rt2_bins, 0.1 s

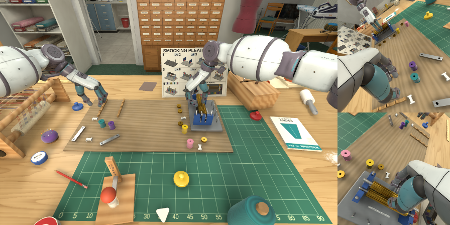R 823 -159 106, -2 -32 -95, 4 95 -32, 15, tips 22 41 153, 34 77 154, 9 77 154. L 797 369 119, 0 0 -100, -8 100 0, 28, tips 21 -34 153, 34 -82 154, 9 -83 154. Base. Head 0 41. Camera 194 0 584, 75 0 -66, 0 -100 0

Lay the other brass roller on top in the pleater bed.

0 128 128 125 116 129 128 254 128 128 128 128 128 128 128 128 128 128 128 128 128 128 128 195 128 128 128 128 128 128 128 128 128 128 128 128 128 128
